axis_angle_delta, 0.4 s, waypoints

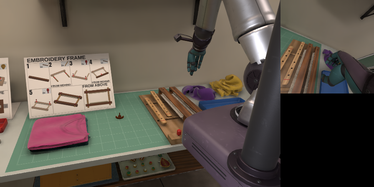R 585 -163 224, -1 1 -100, 89 -45 -1, 40, tips 16 22 124, 21 76 125, 4 79 125, -12 80 122, -27 82 109. Base. Camera -244 442 538, 85 -35 -40, -37 -93 2

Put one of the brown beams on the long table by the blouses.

position: 1.4 -0.4 -3.2; rotation: -0.02 0.00 -1.00 24.1; gripper: 5.0; thumb: -0.1 -0.8 0.0; index: 0.0 0.4 0.0; middle: 0.0 0.0 0.0; ring: 0.0 0.1 0.0
base: 0.0 0.0 0.0
